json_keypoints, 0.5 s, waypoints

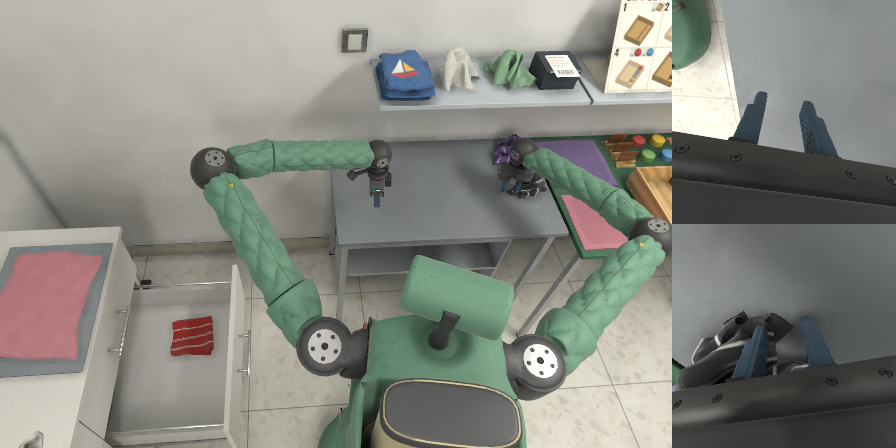R 892 -369 744, 4 -8 -100, 12 99 -7, 36. L 690 131 852, 0 -9 -100, 100 1 0, 37. Base. Camera -408 204 2120, 61 3 -79, 10 -99 3
{"right": {"points": [887.6, -359.8, 864.0, 888.9, -396.8, 746.5, 895.5, -341.5, 742.4]}, "left": {"points": [690.4, 142.1, 971.4, 719.0, 131.6, 851.8, 661.6, 131.2, 851.9]}, "base": [0.0, 0.0, 0.000]}

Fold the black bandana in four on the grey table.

{"right": {"points": [887.7, -364.2, 862.0, 889.4, -395.3, 744.0, 894.6, -351.4, 740.8]}, "left": {"points": [690.8, 142.3, 971.0, 719.2, 131.7, 851.4, 661.9, 131.2, 851.6]}, "base": [0.0, -0.1, 0.000]}
